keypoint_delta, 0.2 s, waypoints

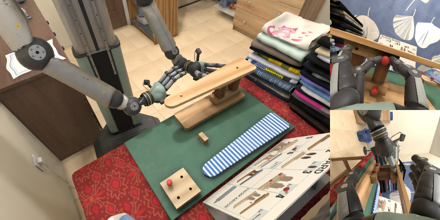R 23 609 661, 82 5 57, 4 -100 3, 119, tips 0 -69 145, 23 67 147, 0 67 147, -23 67 147. L 179 582 672, 59 -29 -75, -81 -24 -54, 12, tips 0 17 144, 23 -79 145, 0 -13 146, -23 -87 141. Camera 730, -5 76 64, 100 6 0

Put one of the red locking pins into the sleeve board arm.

R500500500500505500500496500t500500499i500500500m500500500r500500500 L501500498510503507491497494t500479490i500500500m500530483r500498498
